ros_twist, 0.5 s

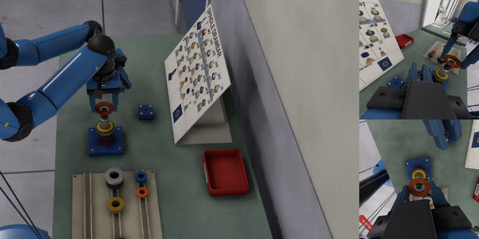R 451 160 1029, 0 0 -100, 100 1 0, 55. L 518 259 1019, 43 -83 -34, -89 -46 0, 14. Base. Camera 451 -1014 2175, 14 69 -71, 99 -13 6

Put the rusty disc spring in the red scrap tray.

right_twist: {linear: {x: 0.017, y: -0.022, z: 0.049}, angular: {x: 0.04, y: 0.01, z: -0.17}}
right_gripper: {position: 0.045}
left_twist: {linear: {x: 0.000, y: 0.000, z: 0.000}, angular: {x: 0.00, y: 0.00, z: 0.00}}
left_gripper: {position: 0.000}
cmd_vel: {linear: {x: 0.000, y: 0.000}, angular: {z: 0.000}}
